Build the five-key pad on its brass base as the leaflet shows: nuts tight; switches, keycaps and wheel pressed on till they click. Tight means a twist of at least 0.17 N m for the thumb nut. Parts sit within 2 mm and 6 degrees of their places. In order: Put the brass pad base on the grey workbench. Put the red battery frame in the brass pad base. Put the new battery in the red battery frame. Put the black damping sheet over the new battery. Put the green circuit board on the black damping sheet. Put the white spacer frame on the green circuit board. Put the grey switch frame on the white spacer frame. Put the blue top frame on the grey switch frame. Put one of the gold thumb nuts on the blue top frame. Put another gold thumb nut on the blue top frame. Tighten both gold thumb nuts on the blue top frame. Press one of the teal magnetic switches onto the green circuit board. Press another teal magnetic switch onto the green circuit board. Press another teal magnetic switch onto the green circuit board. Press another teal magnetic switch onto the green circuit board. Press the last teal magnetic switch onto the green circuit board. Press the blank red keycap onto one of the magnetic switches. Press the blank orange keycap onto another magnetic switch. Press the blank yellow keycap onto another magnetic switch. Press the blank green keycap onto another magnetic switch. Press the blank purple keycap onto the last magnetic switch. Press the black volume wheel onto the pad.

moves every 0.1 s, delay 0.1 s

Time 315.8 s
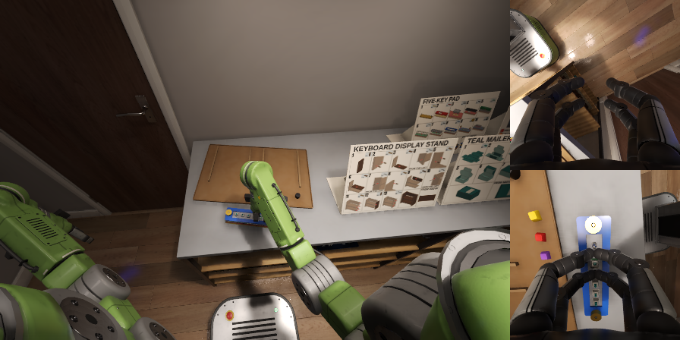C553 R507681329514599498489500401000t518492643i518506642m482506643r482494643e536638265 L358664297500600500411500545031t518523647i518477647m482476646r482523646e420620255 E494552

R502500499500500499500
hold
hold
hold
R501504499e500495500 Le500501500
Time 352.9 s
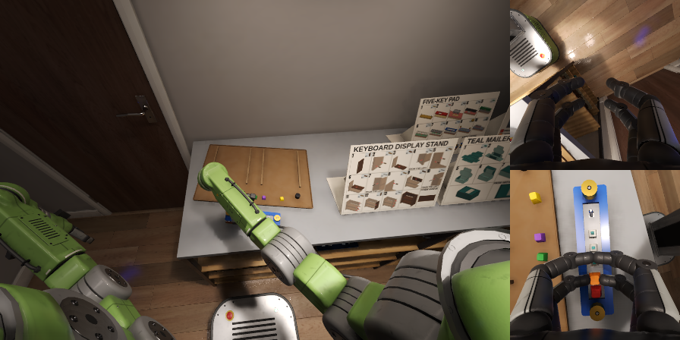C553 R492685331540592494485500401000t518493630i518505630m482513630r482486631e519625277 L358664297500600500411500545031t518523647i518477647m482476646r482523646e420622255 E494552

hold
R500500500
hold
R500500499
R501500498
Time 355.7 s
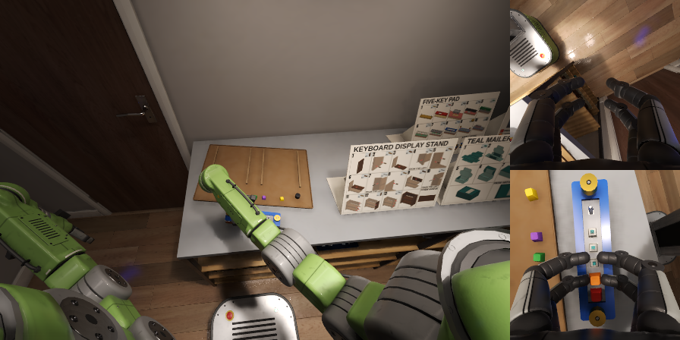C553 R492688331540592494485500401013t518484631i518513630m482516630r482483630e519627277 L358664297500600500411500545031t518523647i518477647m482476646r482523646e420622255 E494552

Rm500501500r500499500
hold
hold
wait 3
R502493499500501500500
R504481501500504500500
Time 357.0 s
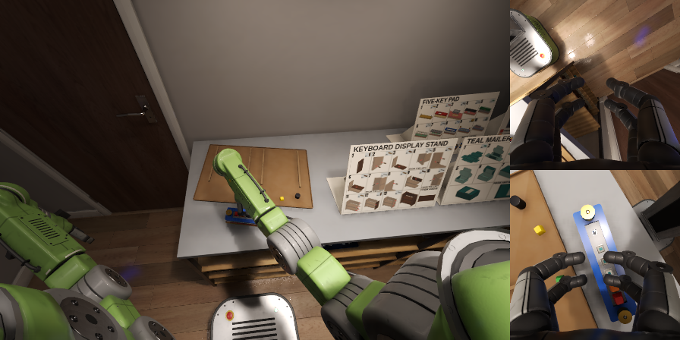C552 R502681336535592481451500413023t518480631i518519631m482520630r482481631e523622284 L358664298500600500411500545031t518523647i518477647m482476646r482523646e420622255 E494552

R542506520500540500500
R541505519500539500500
R540505518500537500500
R534508515500531499500
R523513509501521500500
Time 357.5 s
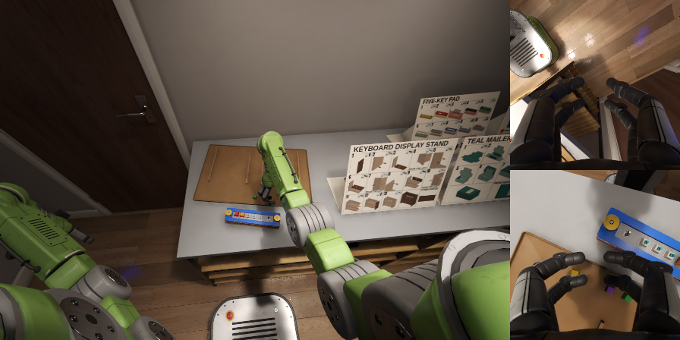C553 R523685346512591461405500469023t518480631i518519631m482520630r482481631e535624296 L358664297500600500411500545031t518523647i518477647m482476646r482523646e420622255 E494552

R512512504501511500500
R505505501
hold
hold
hold
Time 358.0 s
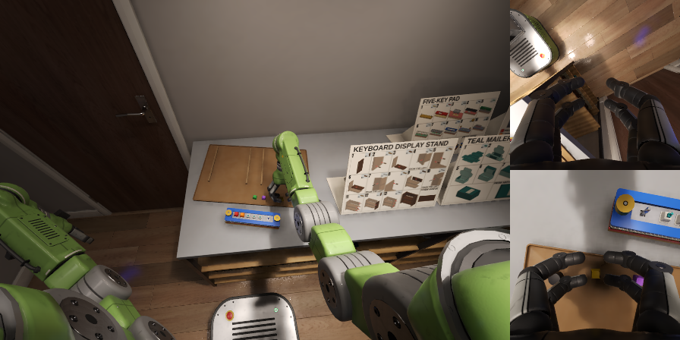C553 R529689349505591459401500489023t518480631i518519631m482520630r482481631e539628298 L358664297500600500411500545031t518523647i518477647m482476646r482523646e420622255 E494552

R501507498500500500500
R501514498500501500500
R501515499
R501511500
R501508499
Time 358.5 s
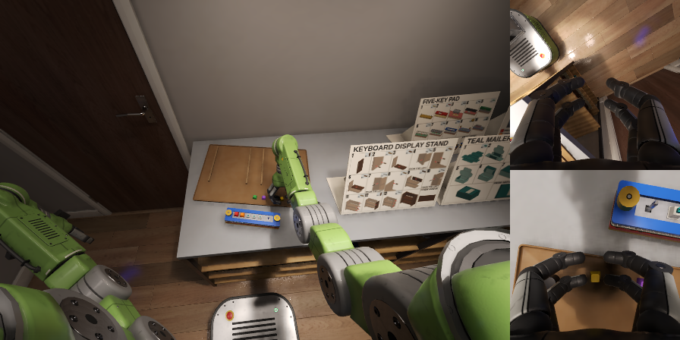C553 R529694349504591459400500490023t518480631i518519631m482520630r482481631e539631299 L358664297500600500411500545031t518523647i518477647m482476646r482523646e420622255 E494552

R501506499
R501503499
hold
hold
hold
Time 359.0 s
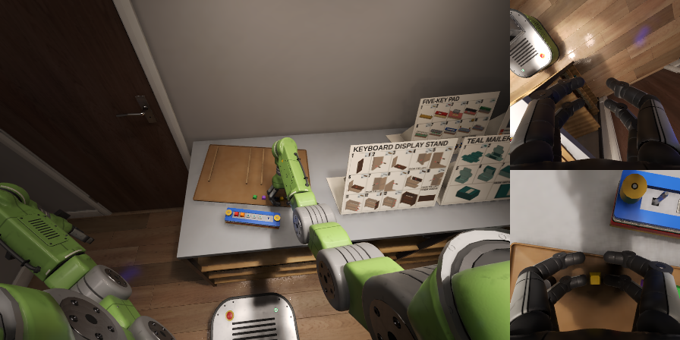C553 R529697350504591460400500490023t518480631i518519631m482519630r482481630e539632299 L358664297500600500411500545031t518523647i518477647m482476646r482523646e420622255 E494552

R501500498t500502500i500497499m500499500r500502500
R501499498t500504498i500494497m500495498r500505498
Rt500504498
Rt500500501i500501501m500500501r500500501
Ri500503502
hold
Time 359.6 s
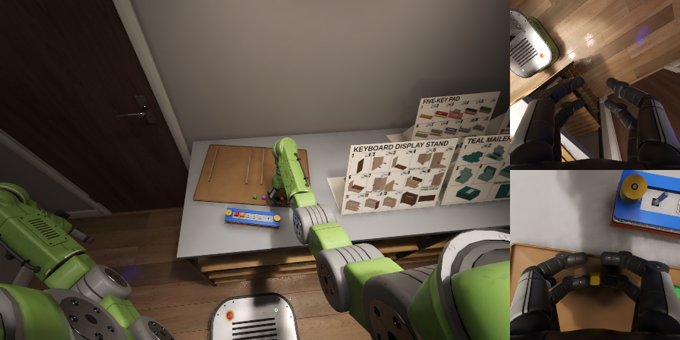C553 R529696349504591460400500490016t518483630i518515630m482516629r482484630e539632298 L358664297500600500411500545031t518523647i518477647m482476646r482523646e420622255 E494552

Rt500502500i500498500m500498500r500502500
Rt500506499i500495500m500495500r500505500
hold
Rt500505500i500495500m500495500r500505500
Rt500503500i500495500m500501500r500499500
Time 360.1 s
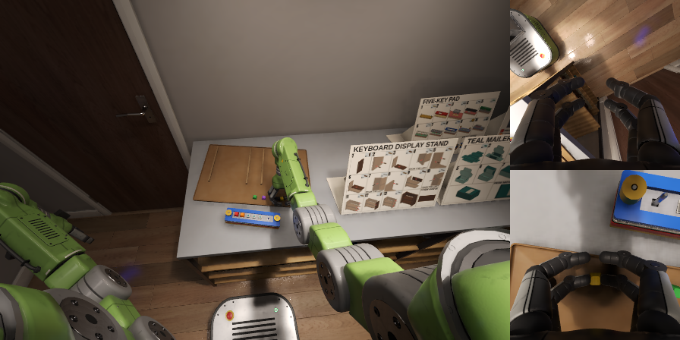C553 R529696349504591460400500490009t518488630i518513631m482514631r482486631e539632298 L358664297500600500411500545031t518523647i518477647m482476646r482523646e420622255 E494552

Ri500495500r500500499
Rt500503500i500495500r500500499
Rt500503500i500495500
Rt500504500i500496500
Rt500504500
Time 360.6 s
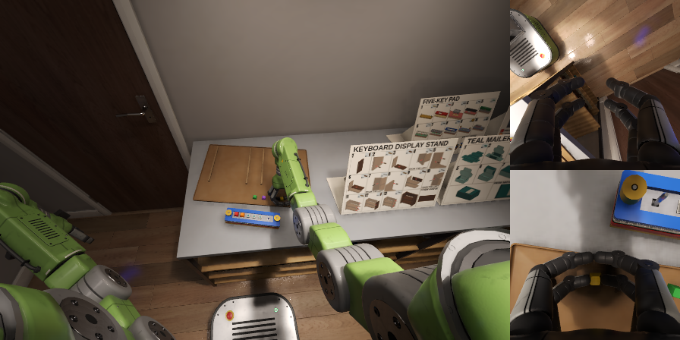C553 R529696349504591460400500490000t518492631i518506631m482515630r482486630e539632298 L358664297500600500411500545031t518523647i518477647m482476646r482523646e420622255 E494552

Rt500504500
Rt500500499i500496498m500497499r500503499
Rt500501498i500494496m500495498r500505498
Rt500501497
Rt500503498i500494497m500494498r500506498
Rt500503498i500494497
hold
R501499499
R501496499
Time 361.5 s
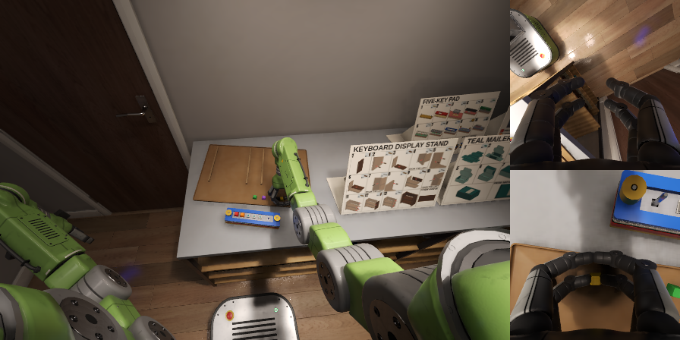C553 R529696349504591460400500490000t518492630i518504630m482514631r482487631e539632298 L358664297500600500411500545031t518523647i518477647m482476646r482523646e420622255 E494552

R500492499
R499483498500499500500
R496476496500494500500
R485477489500481500500
R474481483500468500500
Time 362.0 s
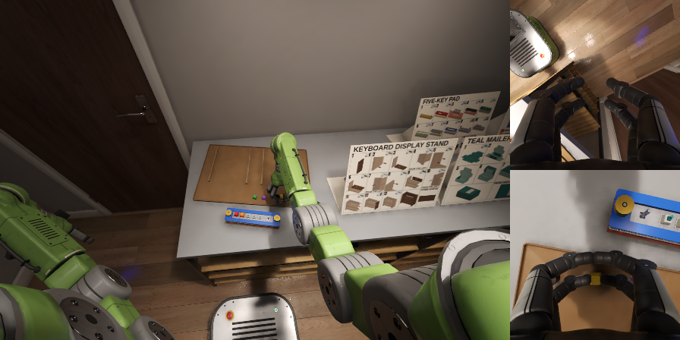C553 R527689348507592461402500483000t518492630i518504630m482514631r482487631e538629297 L358664297500600500411500545031t518523647i518477647m482476646r482523646e420622255 E494552

R467486479499461500500
R466491478499459500500
R466493478499459500500
R467493478500459500500
R469493478500460500500
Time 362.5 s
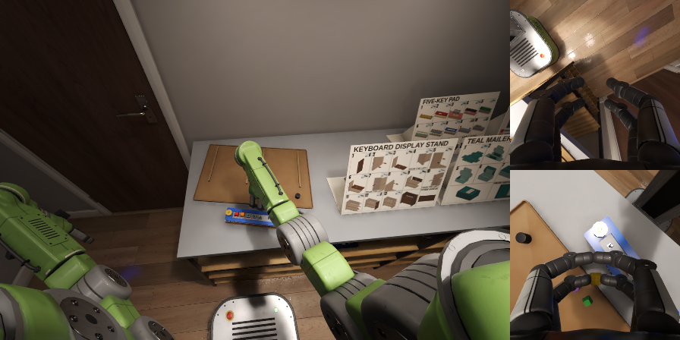C553 R510682338532592476439500421000t518492630i518504630m482514631r482487631e527624286 L358664297500600500411500545031t518523647i518477647m482476646r482523646e420622255 E494552

R471494480499463500500
R478500484499472500500
R486506489500482500500
R494506495500491500500
hold
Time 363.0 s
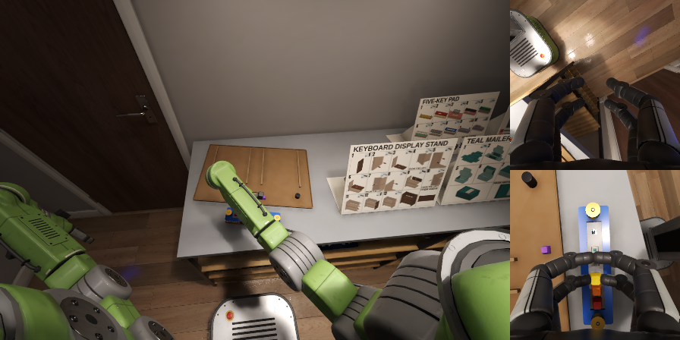C553 R498682330541591496488501401000t518492630i518504630m482514631r482487631e523625275 L358664298500600500411500545031t518523647i518477647m482476646r482523646e420622255 E494552

R501500499
hold
hold
hold
R501503500
R501506500
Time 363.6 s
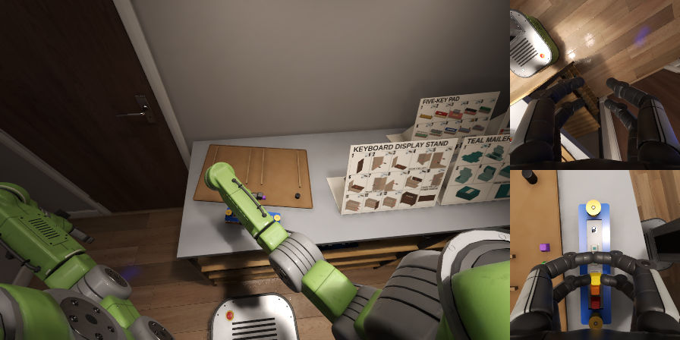C553 R498683330541591496489500401000t518492630i518504630m482514631r482487631e523626274 L358664297500600500411500545031t518523647i518477647m482476646r482523646e420622255 E494552

R501506500
R501505500500499501500
R502504499
R502503499
hold
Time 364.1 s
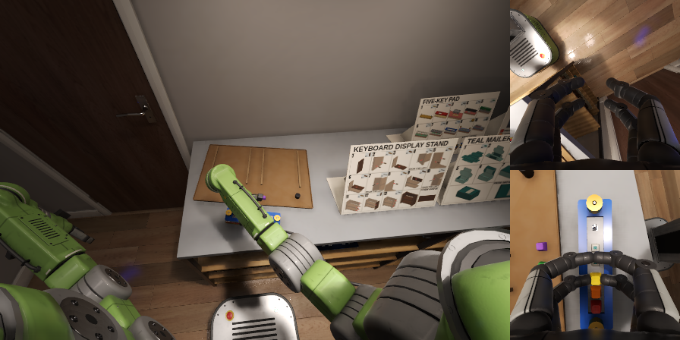C553 R498686330540592496490500401000t518492630i518504630m482514631r482487631e523628274 L358664297500600500411500545031t518523647i518477647m482476646r482523646e420622255 E494552

R500500500
hold
R500500499
R501500498
hold
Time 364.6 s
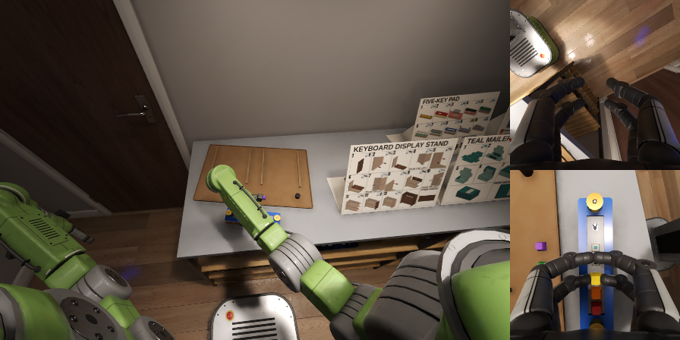C553 R498687331540592496490500401000t518492630i518504630m482514631r482487631e523628274 L358664297500600500411500545031t518523647i518477647m482476646r482523646e420622255 E494552

R501501499
R501502499
R501504499
R501506499
hold
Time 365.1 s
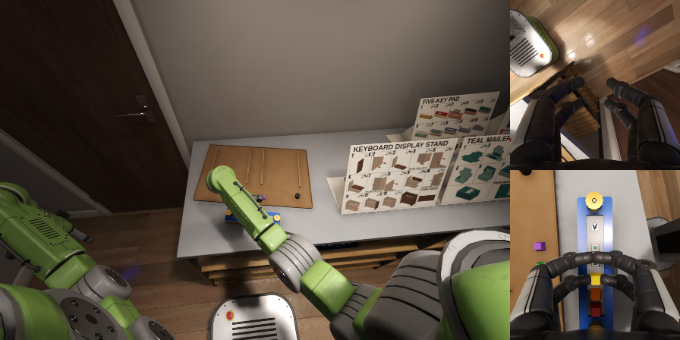C553 R498687331540592496490500401000t518492630i518504630m482514631r482487631e523629274 L358664297500600500411500545031t518523647i518477647m482476646r482523646e420622255 E494552

hold
hold
R501501499
R501498499
hold
Rm500494497
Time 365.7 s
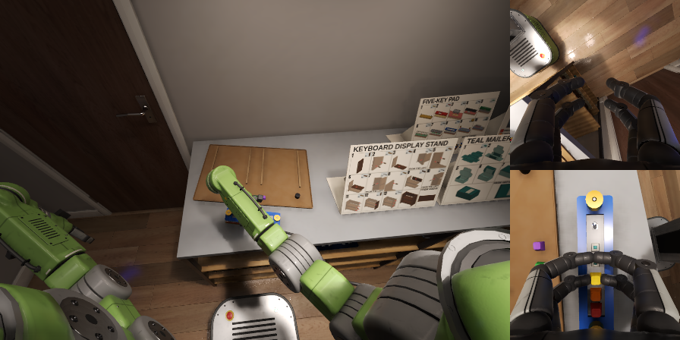C553 R497688331540592496490500401000t518492630i518504630m482515631r482487631e523629274 L358664298500600500411500545031t518523647i518477647m482476646r482523646e420622255 E494552

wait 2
Rt500502498i500497497m500495497r500505497
Rt500496499i500504499m500499498r500500498
Rt500490500i500512500m500503499r500496499
Rt500489502i500515501m500505500r500494500
R501499499t500492501i500512501m500505501r500494501
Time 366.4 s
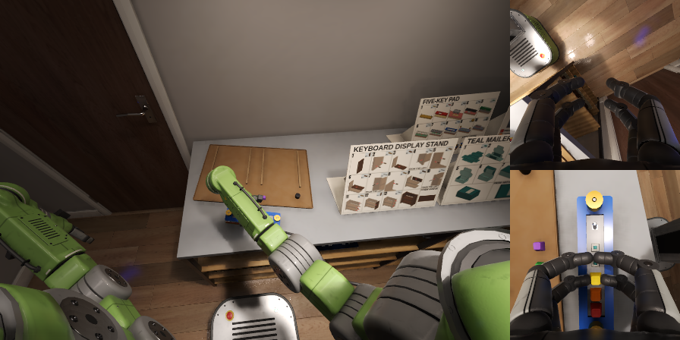C553 R498688330540592496490500401003t518489629i518508630m482515630r482486630e523629274 L358664297500600500411500545031t518523647i518477647m482476646r482523646e420622255 E494552

hold
Rm500501500r500499500
hold
hold
hold
R501493500500501500500
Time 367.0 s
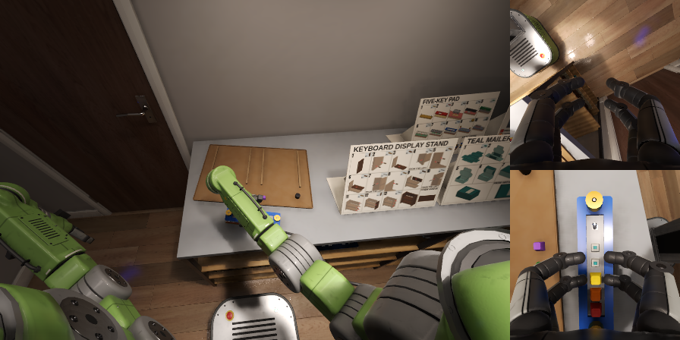C553 R498688330540592496490500401023t518481630i518519631m482519630r482481631e523629274 L358664297500600500411500545031t518523647i518477647m482476646r482523646e420622255 E494552

R502482503
R505482515500505500500
R510493534500512500500
R512503546500516500500
R512509548501516500500
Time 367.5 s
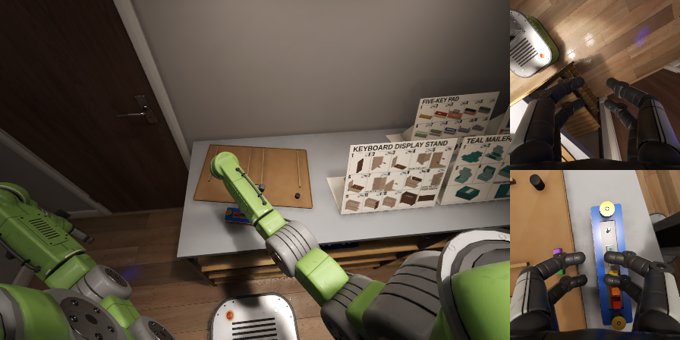C552 R500683341539591490477500403023t518481630i518519631m482519630r482481631e521624282 L358664298500600500411500545031t518523647i518477647m482476646r482523646e420622256 E494552

R510512538501513500500
R507514522501508501500
R504511509
R502505502502501501500
hold
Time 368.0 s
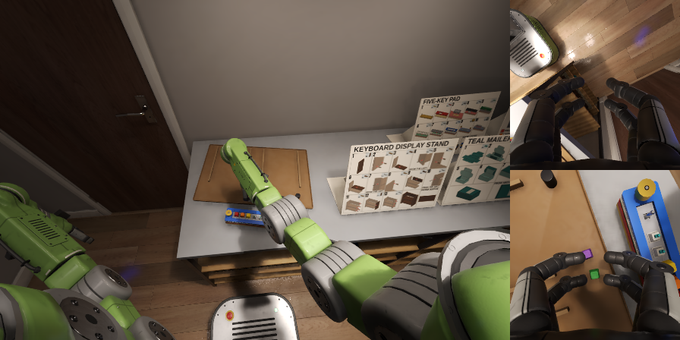C553 R504689354538591484461499408023t518481630i518519631m482519630r482481631e518622297 L358664297500600500411500545031t518523647i518477647m482476646r482523646e420622254 E494552

hold
hold
hold
R501507499e499507502
R501514499500501500500
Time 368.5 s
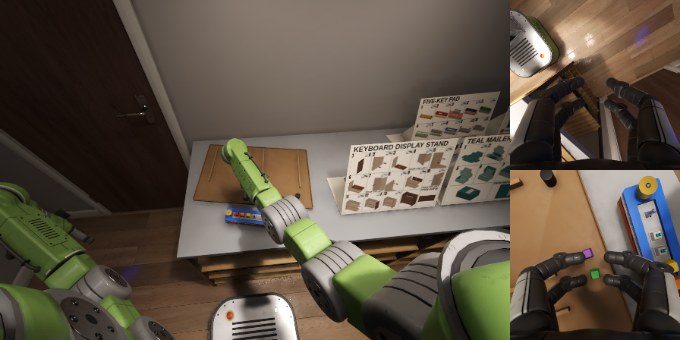C553 R503689355537592484461500408023t518481630i518519631m482519630r482481631e518622297 L358664297500600500411500545031t518523647i518477647m482476646r482523646e420622255 E494552

R501514499
R501510500
R501509499
R501506499
R501503499
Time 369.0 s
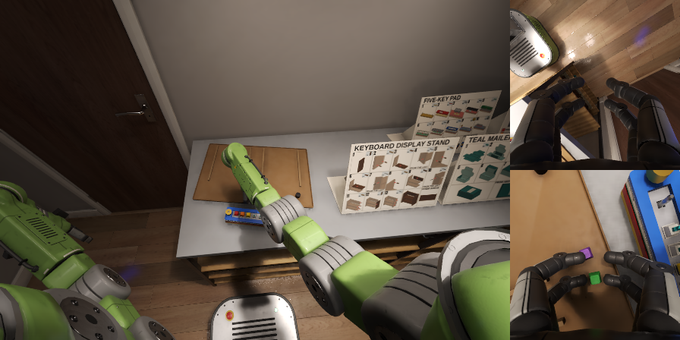C553 R503695355537591484460500408023t518481630i518519631m482519630r482481631e518623298 L358663297500600500411500545031t518523647i518477647m482476646r482523646e420621255 E494552

hold
hold
hold
R501500498t500502500i500498499m500499500r500501500
Rt500504499i500495498m500496499r500504499
R501499499m500495498r500505498
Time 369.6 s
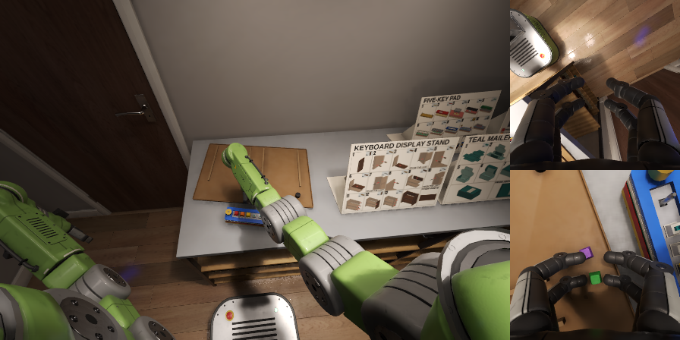C553 R503695355537592484460500408021t518482630i518519630m482519630r482481630e518624299 L358663297500600500411500545031t518523647i518477647m482476646r482523646e420621255 E494552

Rt500500501i500500501m500500501r500500501
Rt500498501
hold
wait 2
R502500498
hold
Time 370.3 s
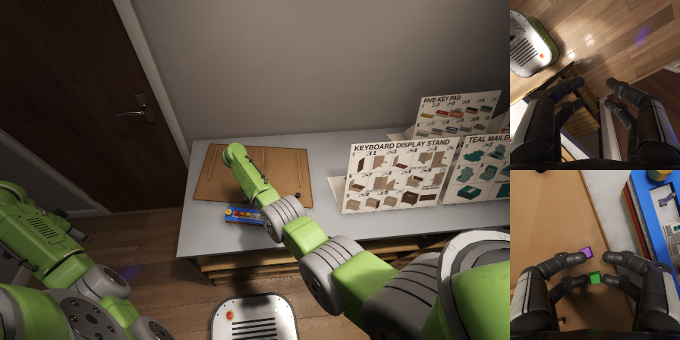C553 R503695355537591484460500408020t518482631i518518631m482518631r482482631e518623299 L358663297500600500411500545031t518523647i518477647m482476646r482523646e420621255 E494552

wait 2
Rt500506500i500495500m500495500r500505500
hold
Ri500495500r500505500
Rt500503500i500495500m500495500r500505500
Rt500503500i500495500m500499500r500501500
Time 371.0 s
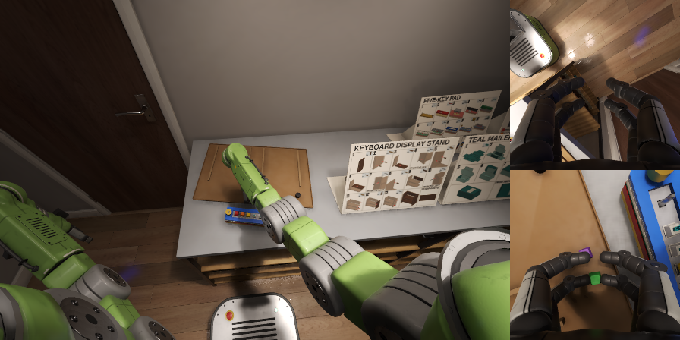C553 R503695355537592484460500408010t518487631i518513631m482515631r482486631e518624298 L358663297500600500411500545031t518523647i518477647m482476646r482523646e420621255 E494552

Ri500495500m500500499r500500499
Rt500504500i500495500
Rt500504500i500495500
Rt500504500
Rt500504500m500500501
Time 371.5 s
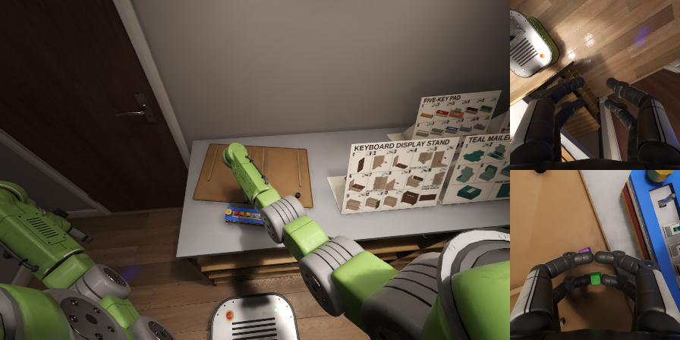C553 R504695355537592484460500408000t518492631i518507631m482515630r482486630e518624298 L358663297500600500411500545031t518523647i518477647m482476646r482523646e420621255 E494552

Rt500500498i500497497m500497499r500503499
Rt500501497i500494496m500495498r500505498
Rt500501497
Rt500503498i500494497m500494498r500506498
hold
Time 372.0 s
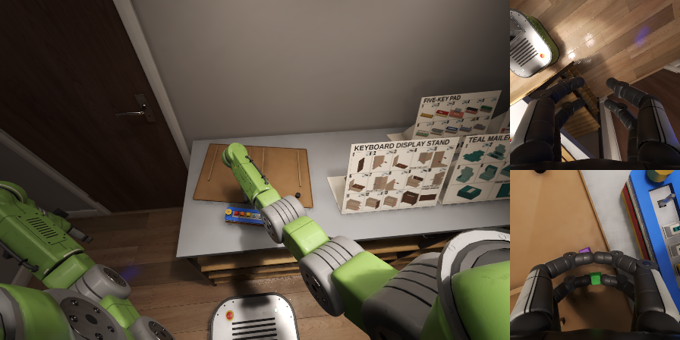C553 R504695355537592484460500408000t518492630i518505630m482515630r482487630e518624298 L358663297500600500411500545031t518523647i518477647m482476646r482523646e420621255 E494552

hold
hold
hold
hold
hold
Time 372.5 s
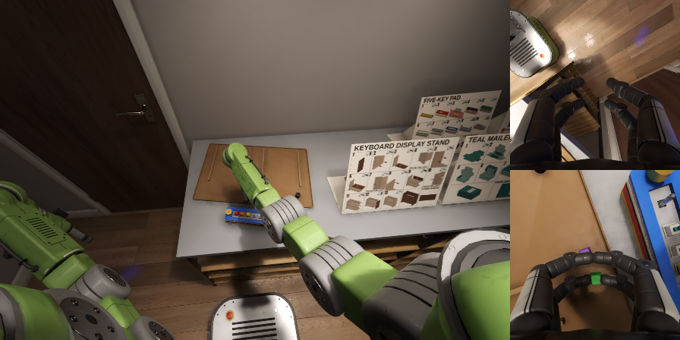C553 R503695355537592484460500408000t518492630i518504630m482515630r482487631e518624298 L358663297500600500411500545031t518523647i518477647m482476646r482523646e420621255 E494552

hold
hold
hold
R502497499
R502494499
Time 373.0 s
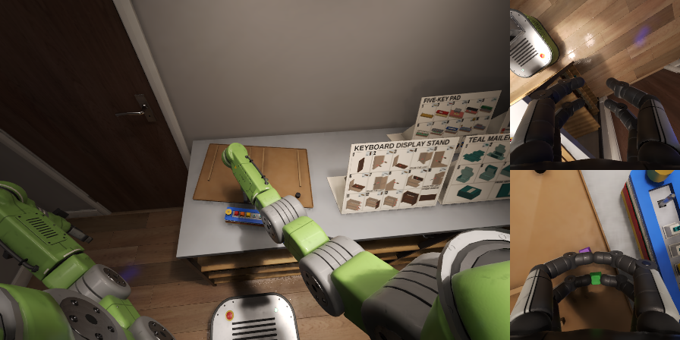C553 R504695355537592484460500408000t518492630i518504630m482514630r482487631e518624298 L358663297500600500411500545031t518523647i518477647m482476646r482523646e420621255 E494552

R501488499
R500482498
R501475495500499500500
R501472488500497500500
R501477471500492499500
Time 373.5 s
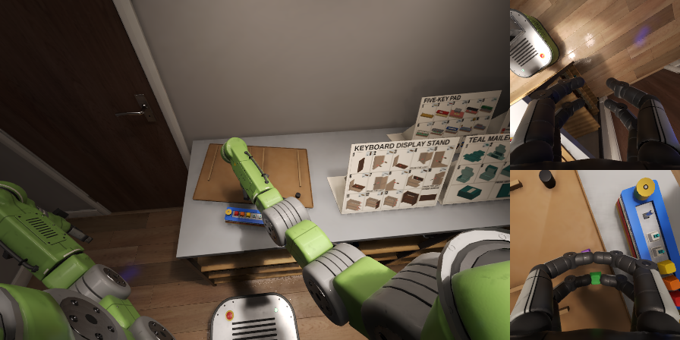C553 R504686353537592485461500408000t518492630i518504630m482514630r482487631e519622296 L358663297500600500411500545031t518523647i518477647m482476646r482523646e420621255 E494552

R501484456499487499500
R500490452499486499500
R500494456499488499500
R501501468499491499500
R501507481498494500500
